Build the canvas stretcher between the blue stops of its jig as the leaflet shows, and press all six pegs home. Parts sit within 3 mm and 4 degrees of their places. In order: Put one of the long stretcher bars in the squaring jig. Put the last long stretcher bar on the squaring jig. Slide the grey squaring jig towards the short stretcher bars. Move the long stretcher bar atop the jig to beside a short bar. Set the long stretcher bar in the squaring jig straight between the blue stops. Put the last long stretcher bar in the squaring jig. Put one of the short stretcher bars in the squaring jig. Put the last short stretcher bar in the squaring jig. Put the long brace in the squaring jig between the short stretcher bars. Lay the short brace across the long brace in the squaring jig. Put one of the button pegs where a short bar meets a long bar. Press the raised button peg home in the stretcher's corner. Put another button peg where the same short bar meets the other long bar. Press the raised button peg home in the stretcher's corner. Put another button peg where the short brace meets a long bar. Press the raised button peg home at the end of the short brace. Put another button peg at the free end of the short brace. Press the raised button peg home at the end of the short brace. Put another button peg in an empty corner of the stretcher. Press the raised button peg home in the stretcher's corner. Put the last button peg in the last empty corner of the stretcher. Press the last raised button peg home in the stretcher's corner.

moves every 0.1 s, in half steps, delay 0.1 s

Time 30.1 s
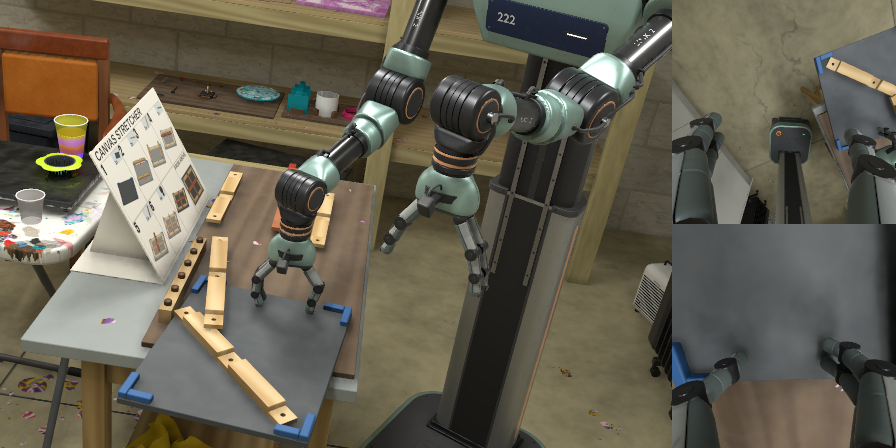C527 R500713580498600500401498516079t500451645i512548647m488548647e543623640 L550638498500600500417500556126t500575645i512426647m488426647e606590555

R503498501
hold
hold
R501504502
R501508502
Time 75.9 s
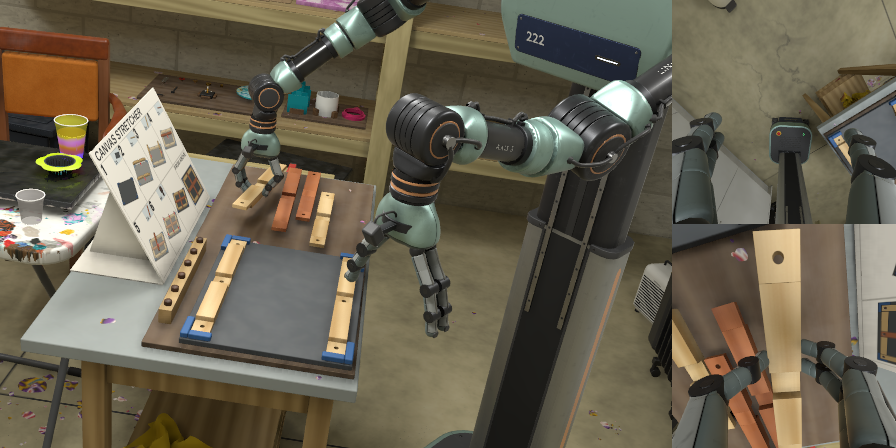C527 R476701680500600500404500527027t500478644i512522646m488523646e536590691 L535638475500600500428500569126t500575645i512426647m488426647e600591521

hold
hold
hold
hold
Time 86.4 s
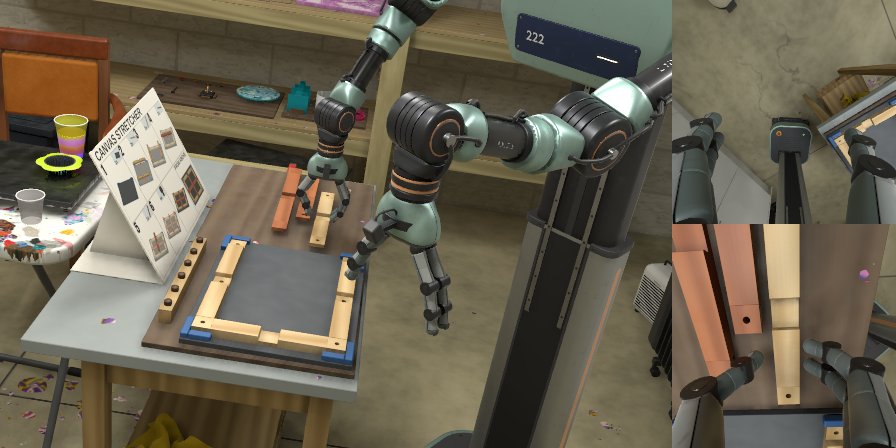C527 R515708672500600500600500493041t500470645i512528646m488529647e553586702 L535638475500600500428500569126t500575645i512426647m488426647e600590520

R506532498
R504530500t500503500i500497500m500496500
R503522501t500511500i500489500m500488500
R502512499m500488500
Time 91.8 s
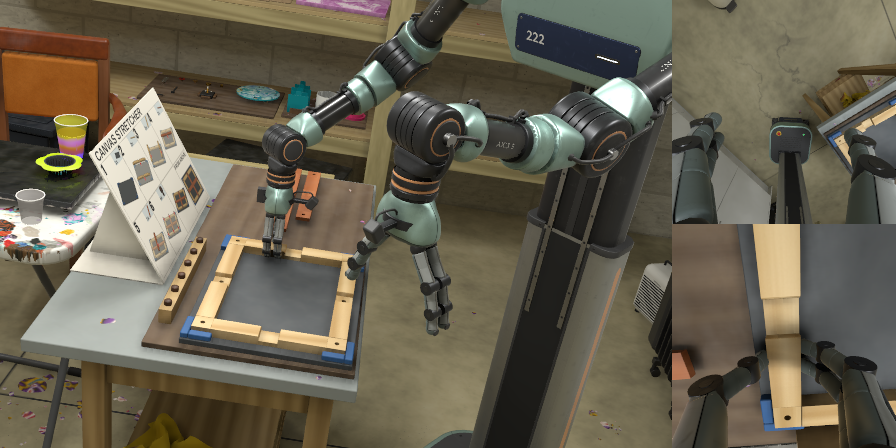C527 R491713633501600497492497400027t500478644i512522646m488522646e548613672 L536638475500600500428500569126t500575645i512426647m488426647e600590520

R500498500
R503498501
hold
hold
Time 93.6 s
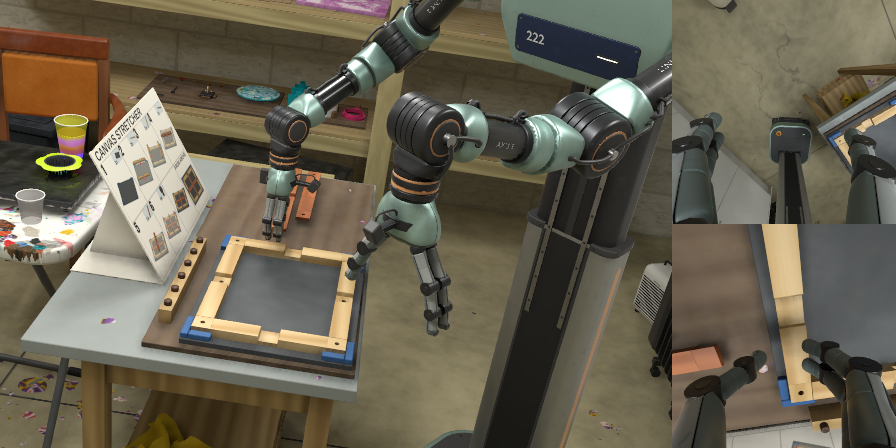C527 R491703641501600497473497404037t500473645i512527646m488527647e545602686 L535638475500600500428500569126t500575645i512426647m488426647e600590520

R504496599501568502500
R505496601501568502500
R506496600502568499500
R507496597502568499500
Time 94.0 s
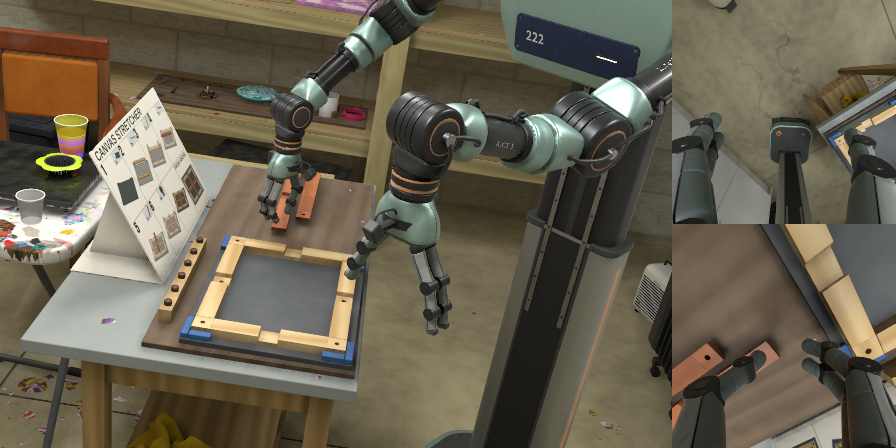C527 R492703662499600498431498427038t500472645i512527646m488527647e542590695 L535638475500600500428500569126t500575645i512426647m488426647e600590520

R507498597502568499500
R505498601502568499500
R504498597500566500500
R506500596503566501500
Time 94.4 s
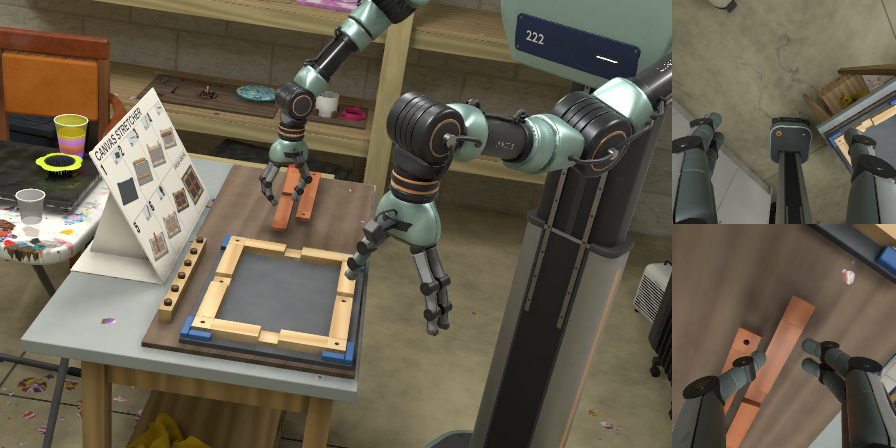C527 R493703682500600499405500468038t500472645i512527646m488527647e541582699 L535638475500600500428500569126t500575645i512426647m488426647e600590520

R508508580503556501500
R507514560500542500500
R504516533500524500500
R503514512
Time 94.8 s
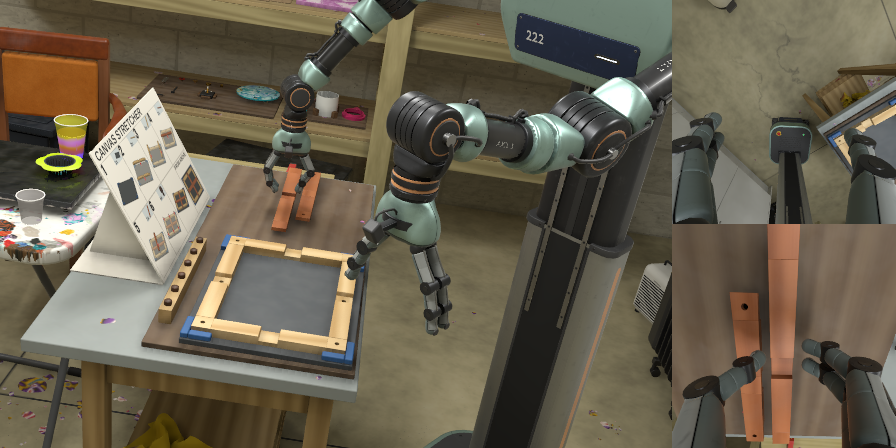C527 R493705697500600500400500505038t500472645i512527646m488527647e542584699 L535638475500600500428500569126t500575645i512426647m488426647e600590520

R503510501
R503508501
hold
hold
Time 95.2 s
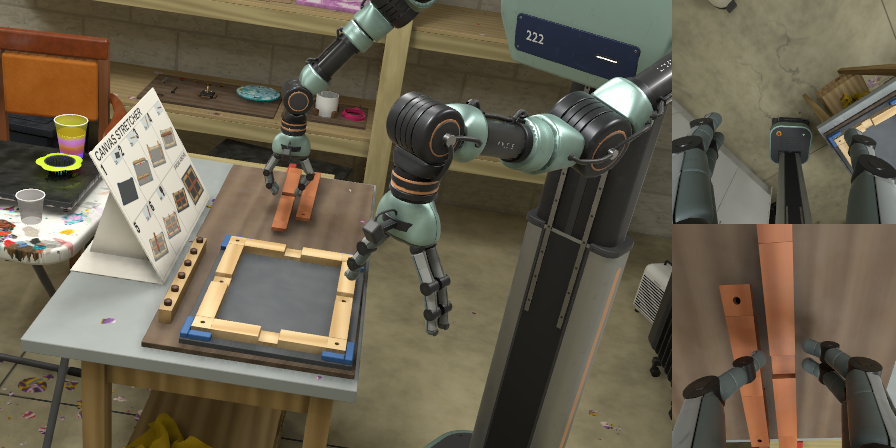C527 R493707698500600500400500506038t500472645i512527646m488527647e543587697 L535638475500600500428500569126t500575645i512426647m488426647e600590520

hold
hold
R502502499t500504499i500497499m500497499
R503506498t500500501i500499500m500499500
R503508498t500505499i500496499m500496499
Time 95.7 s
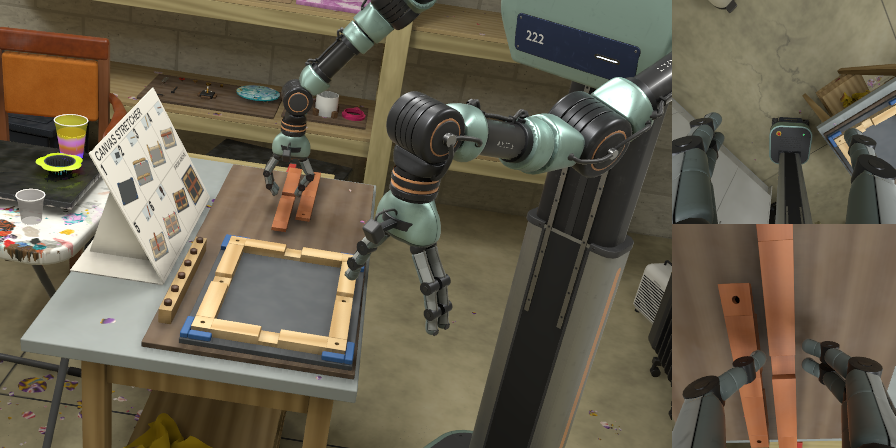C527 R493708698500600500400500506035t500474645i512526646m488526646e544588697 L535638475500600500428500569126t500575645i512426647m488426647e600590520

R503508498t500499501i500500501m500500501
R502510499t500499500
R502510499
R503510501t500499500m500501500
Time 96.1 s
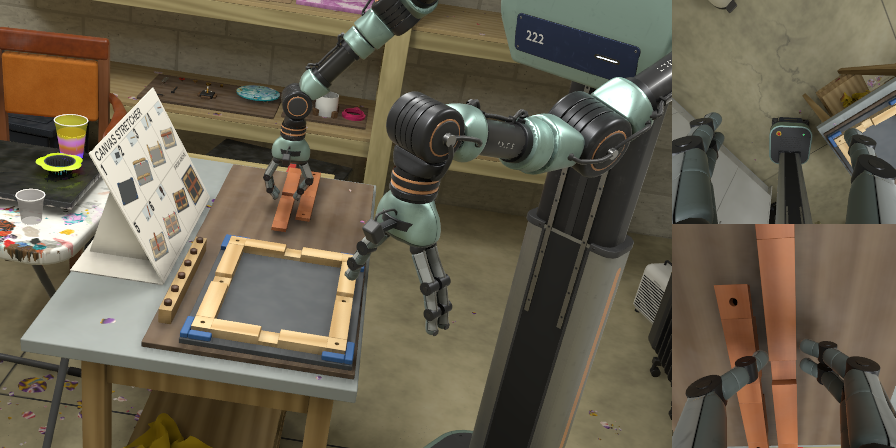C527 R493711697500600500400500505035t500473645i512525647m488525647e544591695 L535638475500600500428500569126t500575645i512426647m488426647e600590520

R504508500
R503508501
R497504499
R493500500
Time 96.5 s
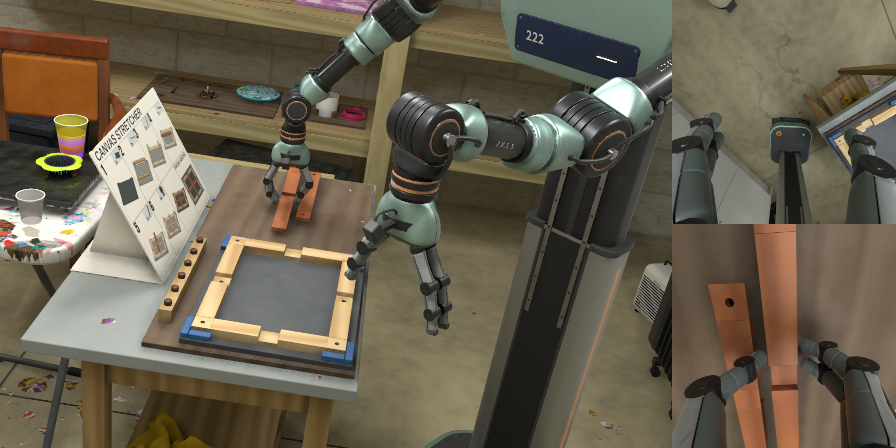C527 R493713697500600500400500505035t500473645i512526647m488526647e545594693 L535638475500600500428500569126t500575645i512426647m488426647e600590520

R491496501
R489498502
R489498502t500501500
R493498500t500497500i500504500m500504500
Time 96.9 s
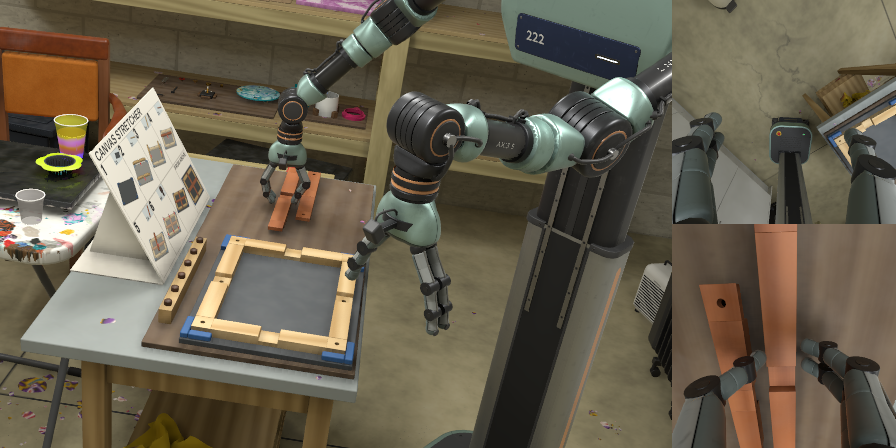C527 R491713697500600500400500505036t500472646i512526647m488526647e543595692 L535638475500600500428500569126t500575645i512426647m488426647e600590520

R499498498t500496500
R507500500
R510504501
R507506500t500500499
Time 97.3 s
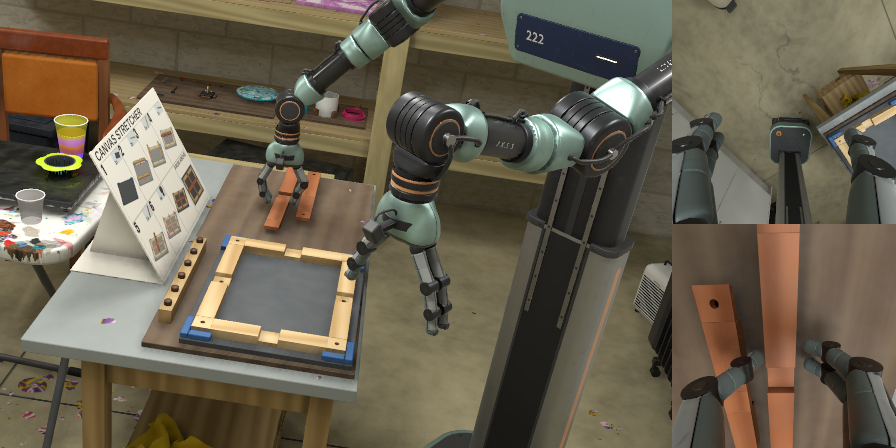C527 R491713697500600500400500505044t500469646i512529647m488530647e543595691 L535638475500600500428500569126t500575645i512426647m488426647e600590520

R504508500t500501500
R503508501
R502504499
hold
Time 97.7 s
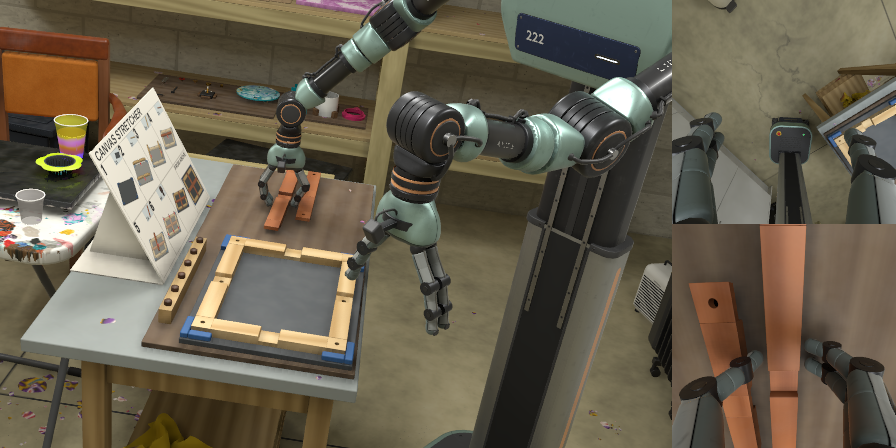C527 R491715697500600500400500505043t500469645i512529647m488530647e544597689 L535638475500600500428500569126t500575645i512426647m488426647e600590520

hold
R504498502500506500500t500505500i500494500m500494500
R504498502500510500500t500512500i500487500m500487500
Rt500512500
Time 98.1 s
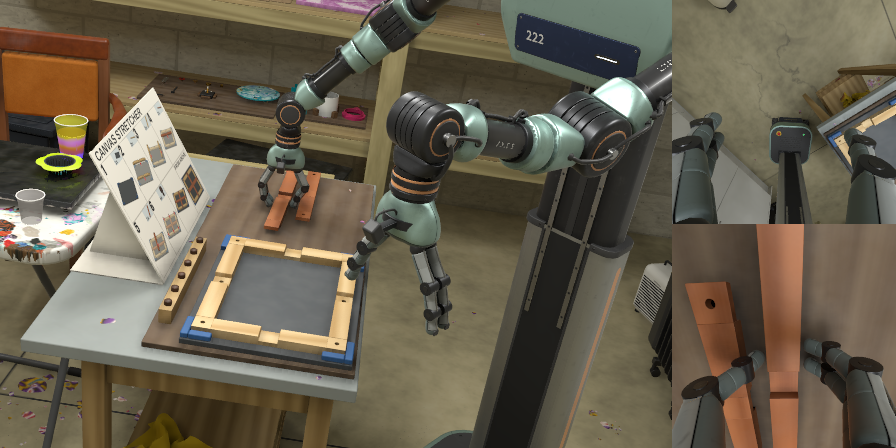C527 R491715698500600500400500509033t500474646i512525647m488525647e543597689 L535638475500600500428500569126t500575645i512426647m488426647e600590520

R503496501t500504499i500496499m500497499
Rt500515494i500489495m500490496
R503496501t500527487i500480491m500481491
R502488499t500531484i500475489m500476490
R500474500
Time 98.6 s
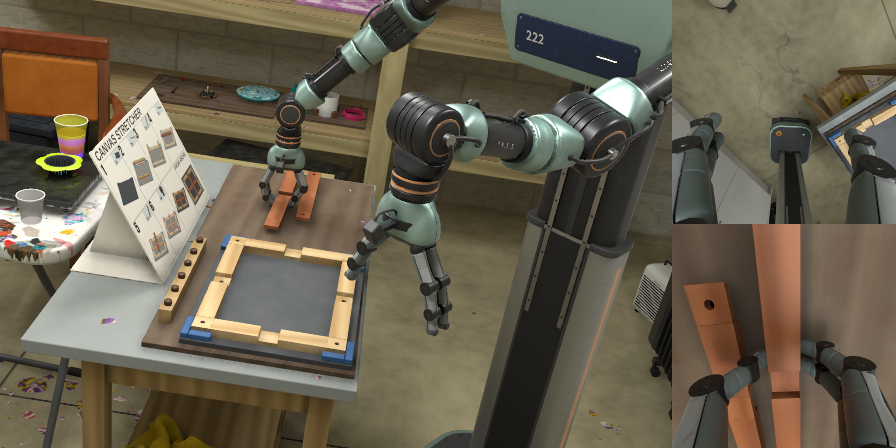C527 R491715698500600500400500510028t500477645i512522646m488522646e544597690 L535638475500600500428500569126t500575645i512426647m488426647e600590520

R501450502t500531485i500474490m500475490
R503434501
R504452500
R504478500
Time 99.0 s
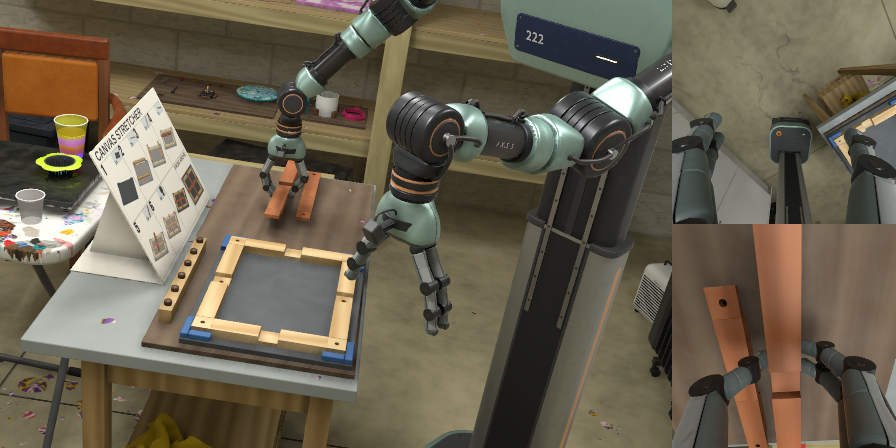C527 R491705698500600501400500510027t500478645i512522646m488522646e542585698 L535638475500600500428500569126t500575645i512426647m488426647e600590520

hold
hold
R502484480
R506474456
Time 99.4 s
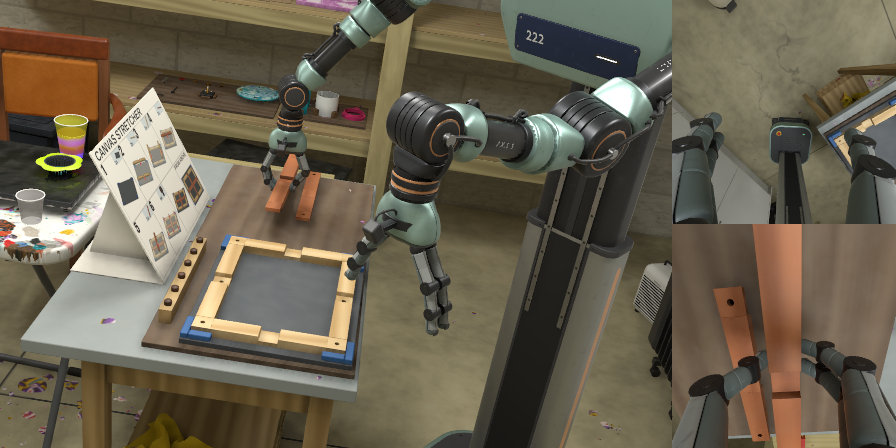C527 R491705698500600500400500510027t500478645i512522646m488522646e541583698 L535638475500600500428500569126t500575645i512426647m488426647e600590520

R508476422
R512488398
R510494380
R512496377
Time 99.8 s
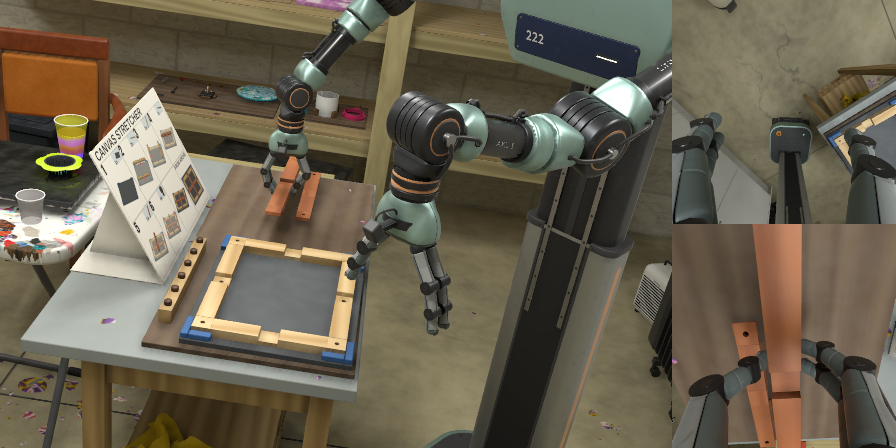C527 R492701680500600500400500510027t500478645i512522646m488522646e540582698 L535638475500600500428500569126t500575645i512426647m488426647e600590520

R510496378
R509496376501498502500
R509496376
R508496374
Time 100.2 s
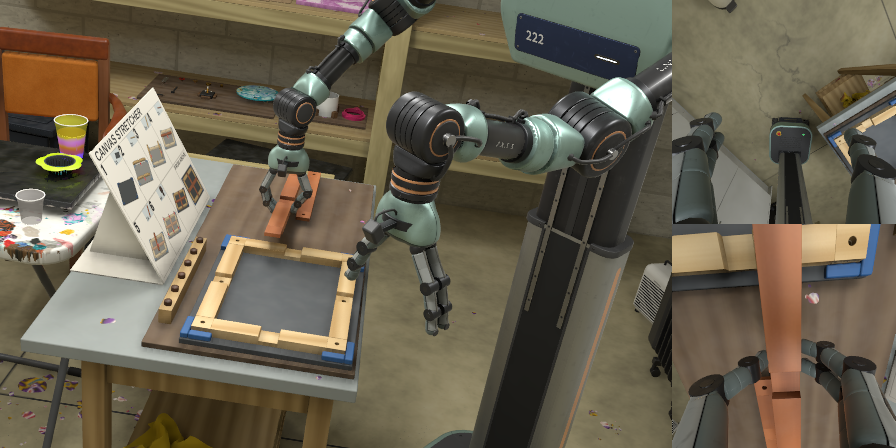C527 R494701654499600501400499509027t500478645i512522646m488522646e545596691 L535638475500600500428500569126t500575645i512426647m488426647e600590520

R510496378
R509496376
R511496375
R511496375501498502500
